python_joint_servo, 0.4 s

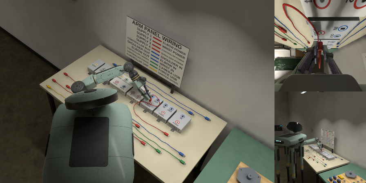R joints -26 88 73 103 -132 -77 -125, 551 -337 113, -52 -56 -65, 73 -68 0, 15. Torso joints 601. Base. Camera -716 -119 1586, 66 -7 -74, -5 -100 6
arm.servo_j([-0.455, 1.534, 1.276, 1.794, -2.304, -1.348, -2.188])
arm.gripper.move(0.015)
torso.move(0.601)
base.move(0.000, 0.000, 0.000)

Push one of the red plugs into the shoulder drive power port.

arm.servo_j([-0.459, 1.499, 1.306, 1.795, -2.272, -1.341, -2.163])
arm.gripper.move(0.000)
